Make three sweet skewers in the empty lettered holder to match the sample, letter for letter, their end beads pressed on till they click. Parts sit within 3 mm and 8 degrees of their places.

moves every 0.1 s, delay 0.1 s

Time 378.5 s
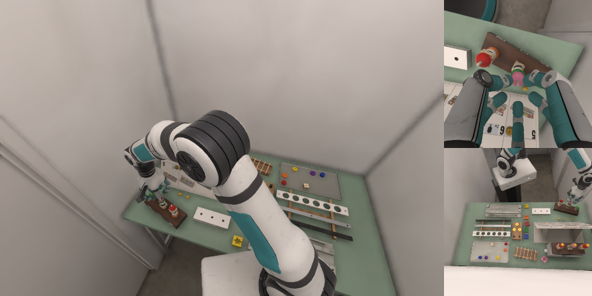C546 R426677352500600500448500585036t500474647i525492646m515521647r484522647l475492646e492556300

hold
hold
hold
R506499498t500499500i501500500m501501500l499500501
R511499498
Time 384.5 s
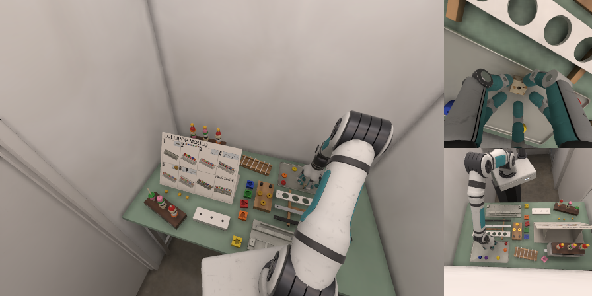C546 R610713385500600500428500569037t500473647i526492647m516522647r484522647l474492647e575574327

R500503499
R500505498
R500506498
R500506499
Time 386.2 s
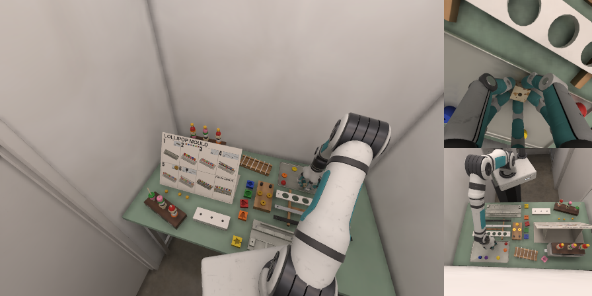C546 R611717385500600500428500569025t500480647i521493647m513518648r489515648l480493648e576577328

Rt500513494i483505491m489484490r510487491l517506491
Rt500512494
Rl515506492
Rm489485491
R500497499i484506491
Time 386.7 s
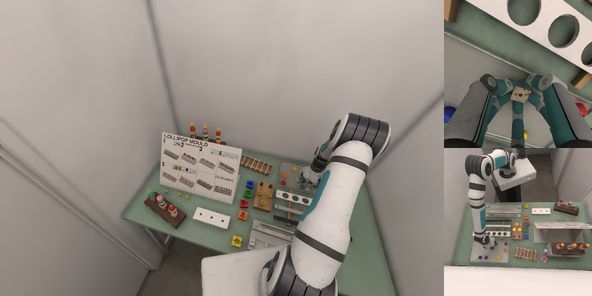C546 R611717385500600500428500569022t500482647i520494646m513517647r489514646l483493647e576577328

R500494499
R499489499
R498484499
R498478497500501500500l514507492
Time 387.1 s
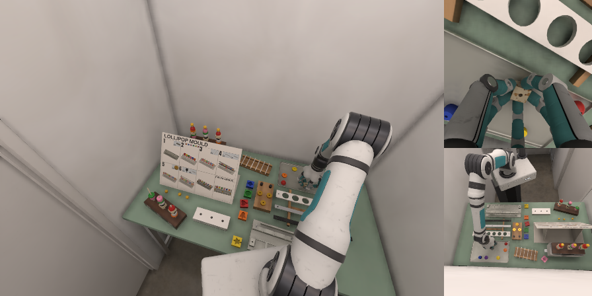C546 R611714385500600500428500569022t500482647i520494646m513518647r489514646l483493647e575574327

R497472495
R491468491500502500500
R481467488500502500500
R469470486500503500500
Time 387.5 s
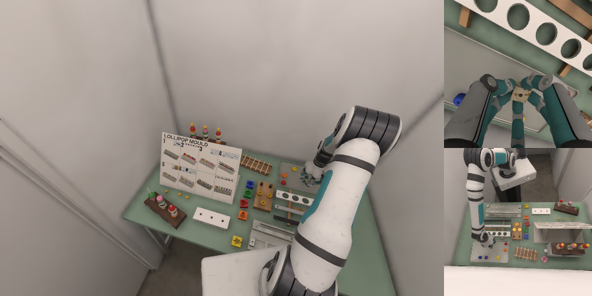C546 R608702383500600500429500571022t500482646i520494646m513518647r489514646l483494647e570564321

R459476484500503500500
R452481482499503501500
R450484481499503501500m490484490r510489491l513508492
R450485482500503500500
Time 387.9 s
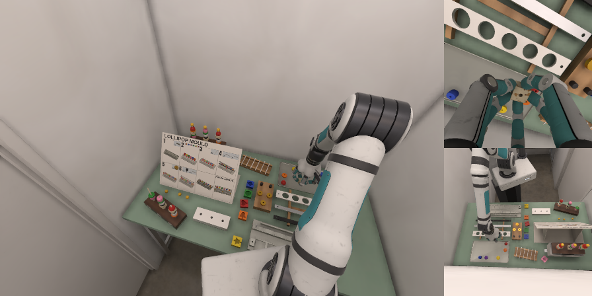C546 R590692376500600500433500574022t500482646i520494646m513518647r489514646l483494647e559553313

R449486483500503500500
R449486483500502501500
R450486482500502501500
R451486481500503501500
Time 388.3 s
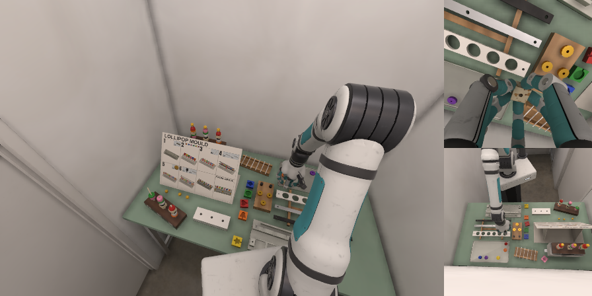C546 R568686369500600501436500576022t500482646i520494646m513517647r490515646l483494646e548545305

R450486480499503501500
R450486480499503501500
R450487480500503501500
R451488480500503501500t501510495i484507491m489484490r510489492l512507493
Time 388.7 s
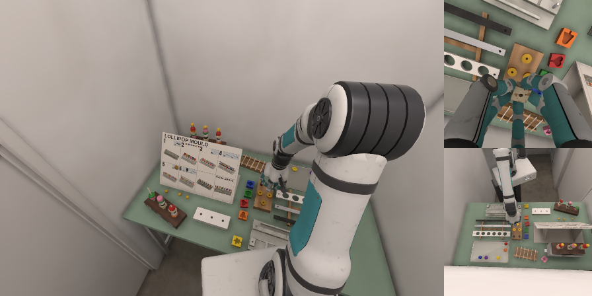C546 R547681361501600500439500579022t500482646i520494646m513517647r490515646l483494646e539540294

R451489480500503501500
R450489480500503501500
R450488481500503501500
R450489482499503501500
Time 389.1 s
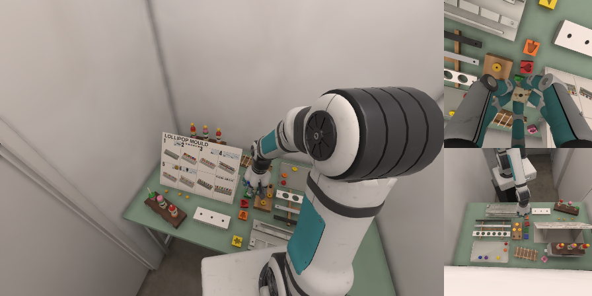C546 R525676353501600501443500582022t500482646i520494646m513517647r490515646l483494646e533537285

R449490484499503501500
R448491488499503501500
R447492491500503501500
R446493495500503501500
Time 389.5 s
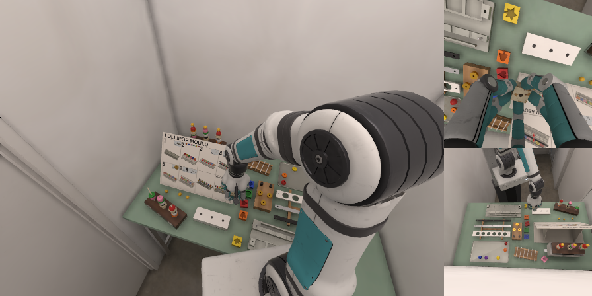C546 R503672347501600500447500585022t500482646i520494646m513517647r490515646l483494646e529536282

R446494499500503502500t501510495i484508491m488484490l511507494
R446496503499503502500
R445497507499503501500
R446498509500503501500
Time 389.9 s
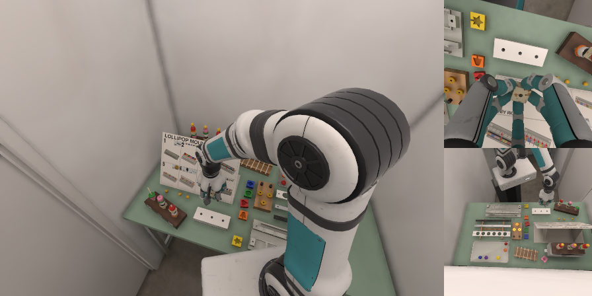C546 R480670347500600500451500587022t500482646i519494646m513518647r489515646l483494646e521539287

R447499511500503501500
R448499512500503501500
R447499513500503501500
R447499512500502501500
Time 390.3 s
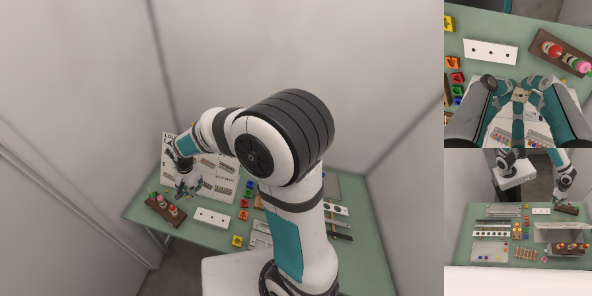C546 R457670352501600500455500589022t500482646i519495646m513518647r489515646l483494646e509544294

R448499511500502501500
R448499511500503501500t501509495m489483489l510507494
R448499511501503501500
R451499511501503501500
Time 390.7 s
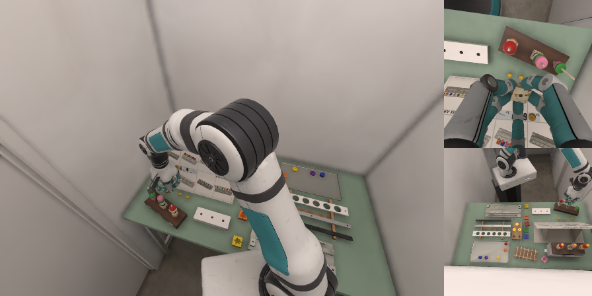C546 R434670357501600500459501591022t500483646i519495646m513518647r489515646l483494646e496553301

R457499510500503501500
R465499508500502501500
R471498505
R479498503501501501500
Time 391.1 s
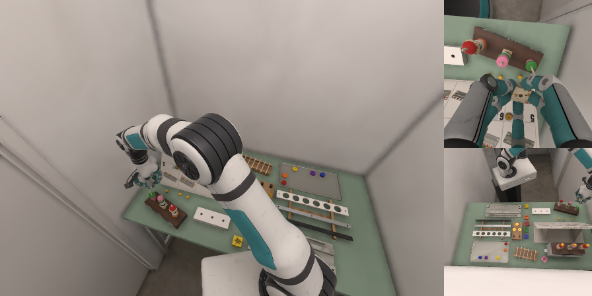C546 R416670361501600500462500592022t500483646i519495646m513518647r489515646l483494646e487562305

R487499502t501509496l509508495
R493499501t501509496m488482489
Rt501509496
Rt501509496
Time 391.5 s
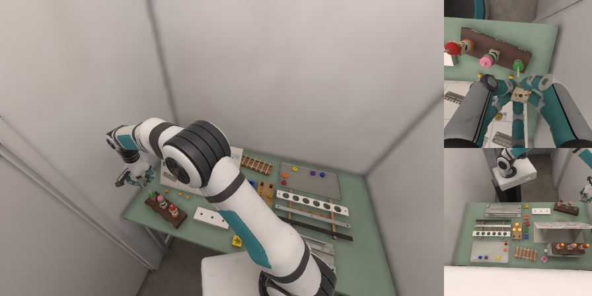C546 R410670363500600500463500593022t500482646i519495646m513518647r489515646l482494647e484565305

Rt501509495
Rt501509495
Rt501509495
Rt501509496
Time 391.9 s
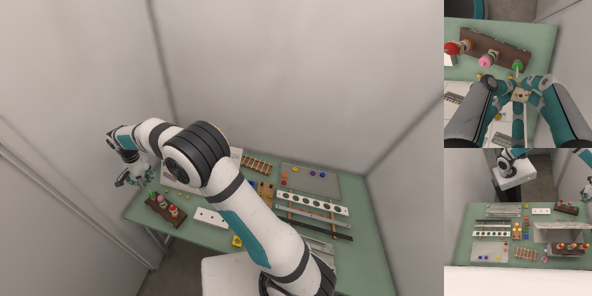C546 R410670363500600500462500593022t500483646i519495646m513518647r489515646l483495647e484565305

R503498499t501508495m488482488
Rt501508495
Rt501509495
Rt501509496
Rt501508496l508508495
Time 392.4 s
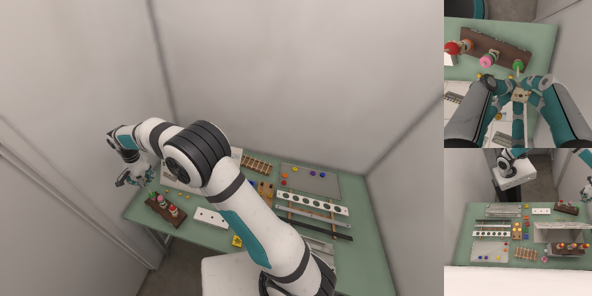C546 R410670363500600500462499593022t500482646i519495646m513518647r489515646l483494647e485565305

R501500499t502508496
R502502498500501500500t502508496r510489493
R502504498t502508496
R503508497500501500500t502508496
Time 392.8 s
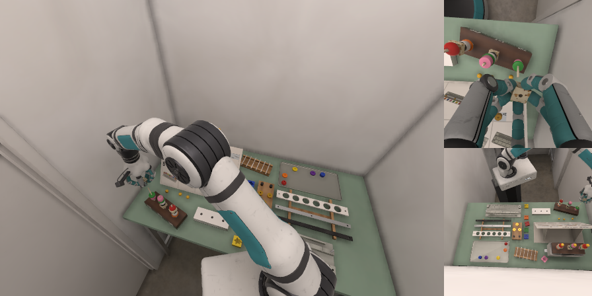C546 R411671362500600500463500593022t500482646i519495646m513518647r489515646l482495647e484565305

R503513497500502500500t502508496r511489492
R502514497t502508496
R501513499t502508496
R502511499t502508496
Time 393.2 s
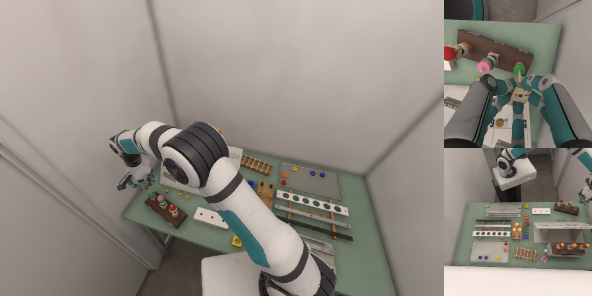C546 R411676362500600500465500594022t500482646i519495646m513518647r489515646l482495647e483567306

R502509499t502508496
R501507499t502508496
R501506499t502508496m487482488
R501503500t502508496
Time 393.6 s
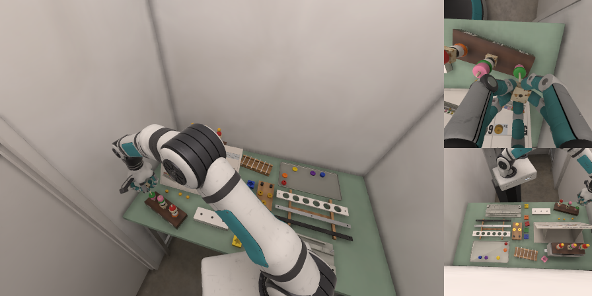C546 R411681362500600500465500594022t500482646i519495646m513518647r489515646l482495647e482568307

R501501499t502508496
R501500499t502508496
Rt502508496
Rt502508496
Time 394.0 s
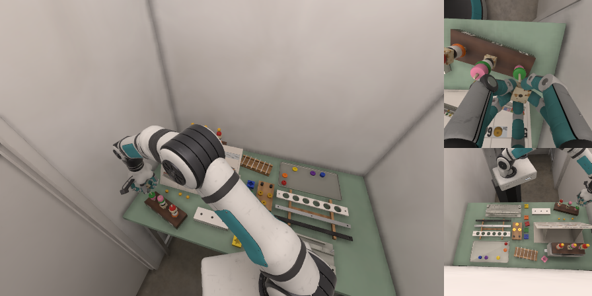C546 R411682362500600500465500594022t500482646i519495646m513518647r489515646l482495647e482569307

Rt502508496
Rt502508496
R502501499t502508496
R502504499t502508496
R501509499t502508496i485508491
R501513500t502508496
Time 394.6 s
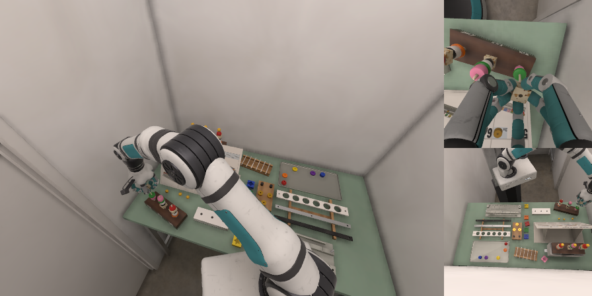C546 R411683362500600500465500594022t500482646i519495646m513518647r489515646l482495647e481570308

R501516499t502508496
R501516499t502508496
R500515499t502508496
R500512499t502508496
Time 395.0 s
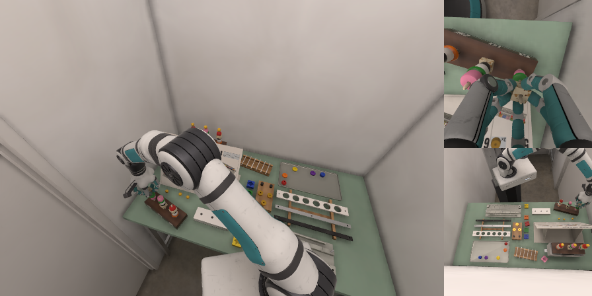C546 R411691362500600500465500594022t500482646i519495646m513518647r489515646l482495647e479573309

R501510499t502507496
R501507499t502507497l507508496
R502504499t502507497
R502502499t501507497
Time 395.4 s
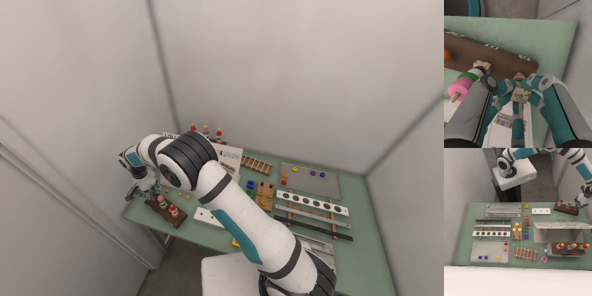C546 R411695362500600500465500594022t500482646i519495646m513518647r489515646l482494647e478575310

R502501499t501508496l508508495
Rt501508496r512489491
Rt501508496
Rt501507496
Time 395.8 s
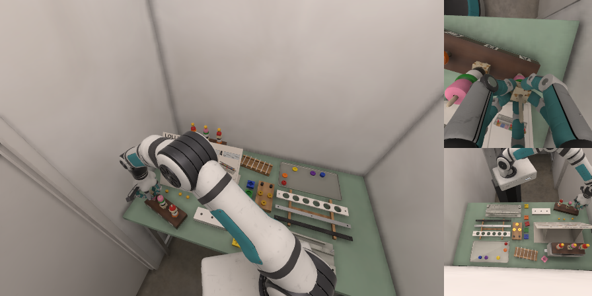C546 R411696362500600500465500594022t500482646i519495646m513518647r489515646l482494647e478575310

Rt501506497i488506493m490486491r509492494l506506496
Rt500502499i496502498m497495497r503497498l502502499
Rt500499500i501500500m500501500r500501500l499500500
hold
Rt500499500m500500499r500501500l499500500
Rt500499500i500500499r500500499l499500500
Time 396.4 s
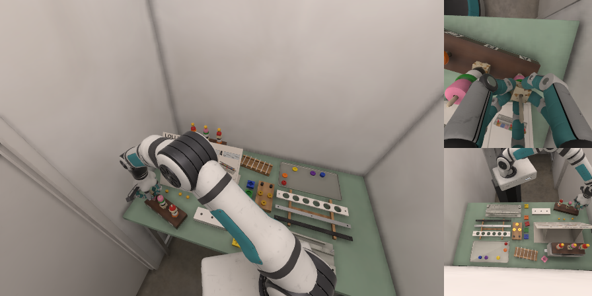C546 R411696362500600500465500594026t500481647i521494647m514520648r488517647l481494647e478575310

Rt500497500i503499500m501502500r498502500l496499500
Rt500492500i507497500m504504500r496505500l492498500
Rt500491500i509496500m505506499r495507500l492498500
Ri506497500m503504499
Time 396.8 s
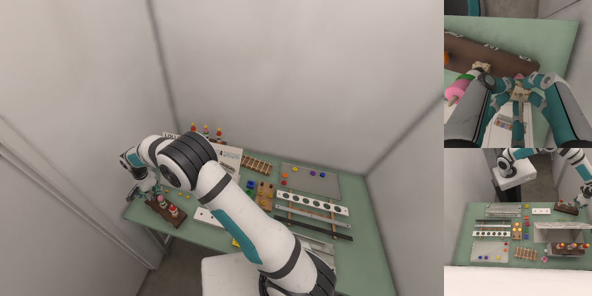C546 R411696362500600500465500594034t500476647i525493646m516522647r486519647l477493647e478575310

Ri502499500m501501500r498503500
Ri499500500
R501498499m499499500
R501495499
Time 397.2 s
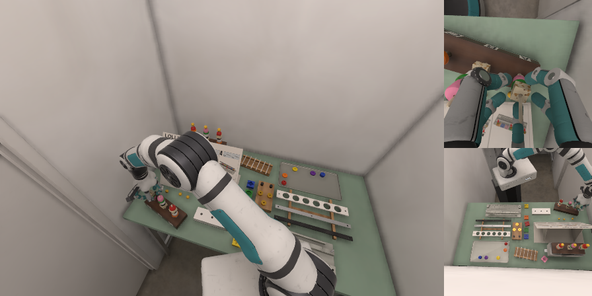C546 R411696362500600500465500594042t500471647i528491646m518524647r483523647l472491647e478575310

R501490499
R501483499
R501475500
R501467500
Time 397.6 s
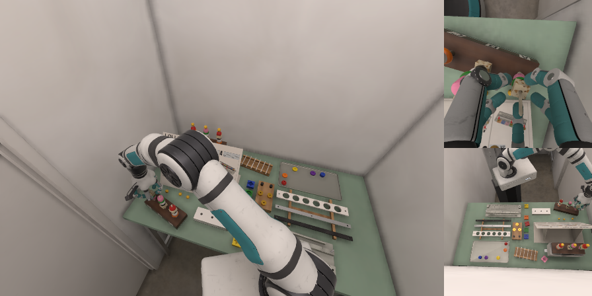C546 R411691362500600500465500594042t500471647i528491646m517524647r483523647l472491647e480572309

R502464499
R501469499
R501479499
R501489499
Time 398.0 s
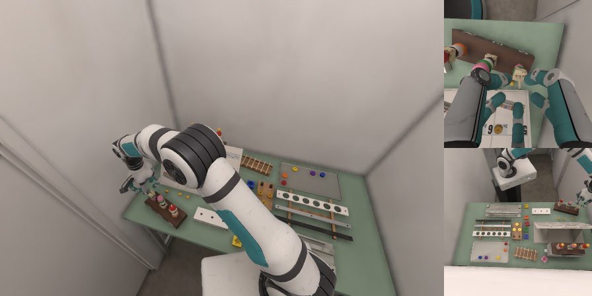C546 R411678362500600500465499594042t500471647i528491646m517524647r483523647l472491647e483567306

hold
hold
hold
R506499498t500501500m500499500l501500499
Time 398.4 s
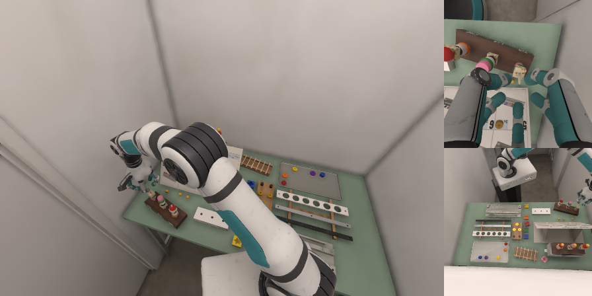C546 R411676362500600500465500594042t500471647i528491646m517524647r483523647l472491647e483566306

R511499497
R520498495500501500500
R527498493
R537498491500502500500
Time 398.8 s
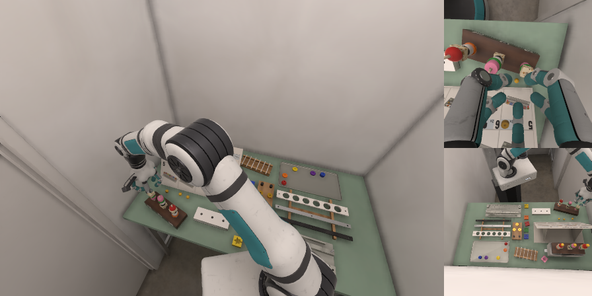C546 R420676360500600500466500594041t500472647i528491646m517523647r483523647l473491646e487562305

R544499490500502500500
R550499489500502500500
R553499488500502500500
R554499487500503500500
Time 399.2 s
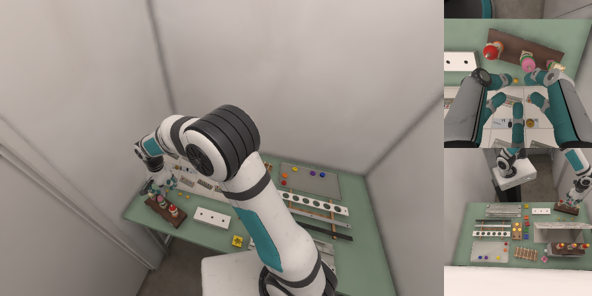C546 R438676356499600501469499595041t500472647i528491646m517523647r483523647l473491646e499552300

R554498487
R554498487500502499500
R555498487500503499500
R555499488
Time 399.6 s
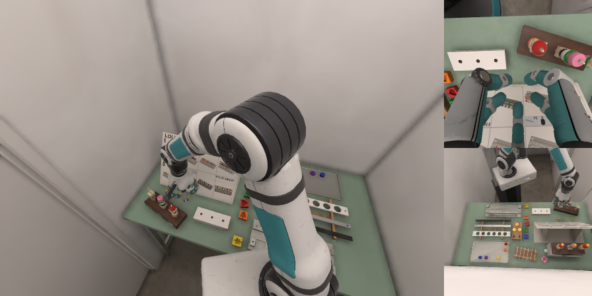C546 R461676350499600501473499596041t500472647i528491646m517523647r483523647l473491646e511544294

R555499488499502500500
R555499489499503500500
R555499491500503499500
R556501495500502499500
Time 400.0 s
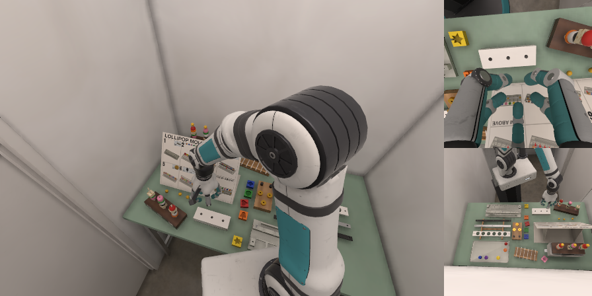C546 R484676346499600500476500597041t500472647i528491646m517523647r483523647l473491646e522539288

R556502498500502499500
R556502502500503499500
R555503506
R554504510500502499500
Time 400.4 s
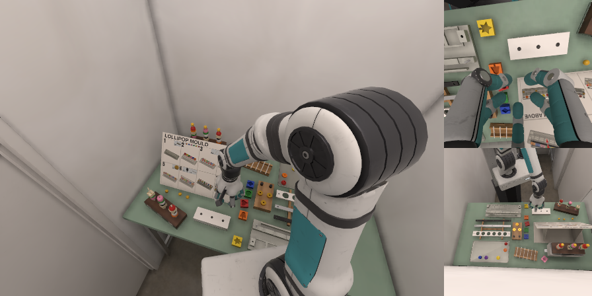C546 R508677347499600500479500598041t500472647i528491646m517523647r483523647l473491646e530537285

R554505513500503499500
R553507517500503499500
R552508520501502499500
R551508523501502499500
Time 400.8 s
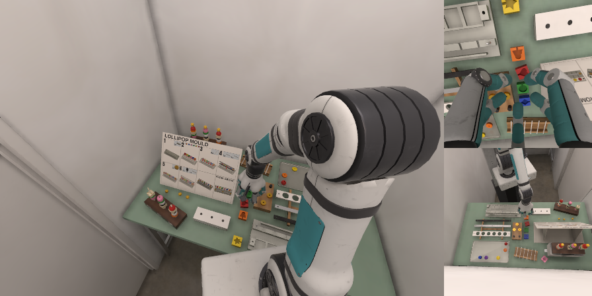C546 R530680353499600500483500599041t500472647i528491646m517523647r483523647l473491646e535538290

R550508525500503499500
R549509527500503499500
R547510530500502499500
R545510533501502499500
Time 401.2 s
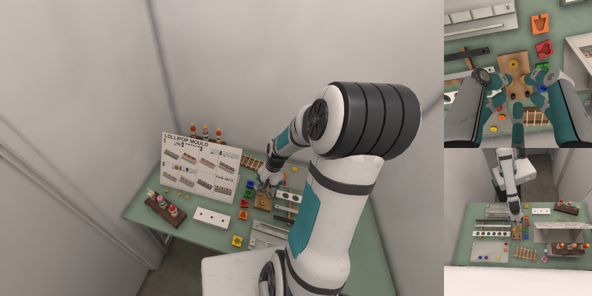C546 R550684364499600500487500599041t500472647i528491646m517523647r483523647l473491646e542542301

R543510535501503499500
R541511538
R538512540500502499500
R535512540500503499500
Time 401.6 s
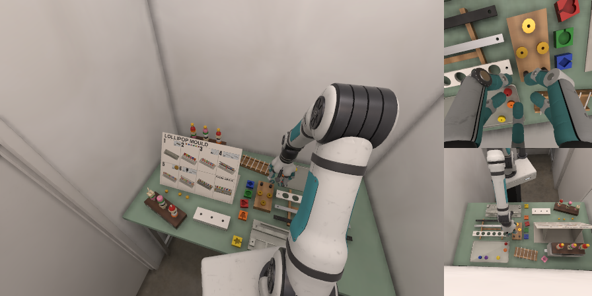C546 R568689380499600499490500600041t500472647i528491646m517523647r483523647l473491646e550551314

R533511539
R530511536501502499500
R527512533501502500500
R523516528501502500500
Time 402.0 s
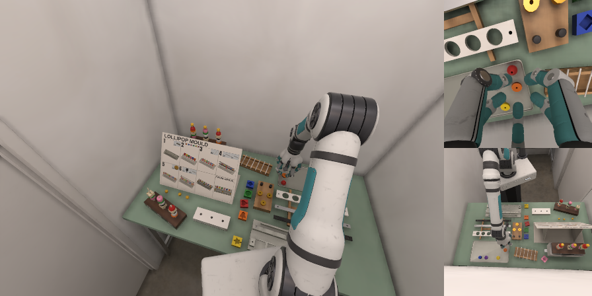C546 R581695396499600499493501600041t500472647i528491646m517523647r483523647l473491646e557562325

R519520522
R512523514
R507525507
R503524502
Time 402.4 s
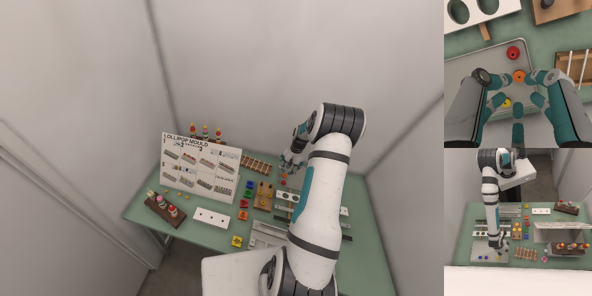C546 R587705403499600499494501600041t500472647i528491646m517523647r483523647l473491646e561573332

R502521501
R501516500
R500513499
R500508499
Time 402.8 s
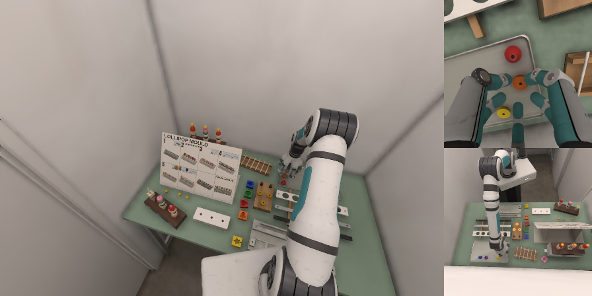C546 R587713403500600500494500600041t500472647i528491646m517523647r483523647l473491646e563578335

R500505499
hold
hold
R499499499
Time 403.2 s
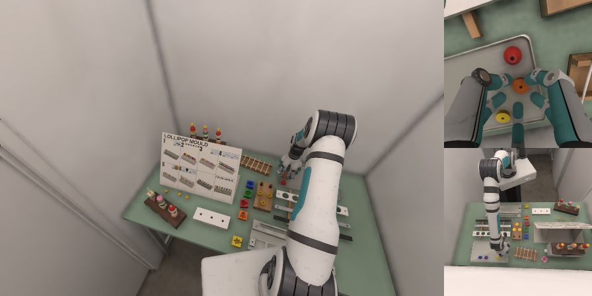C546 R587714403500600500494500600041t500472647i528491646m517523647r483523647l473491646e563579336

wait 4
R499499499
hold
hold
hold
R500501499
R500503499
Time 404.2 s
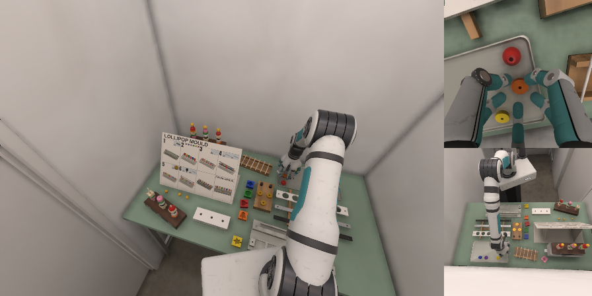C546 R587714403500600500494500600041t500472647i528491646m517523647r483523647l473491646e563579336

R500504499
R501505499
R501505499
R500503499
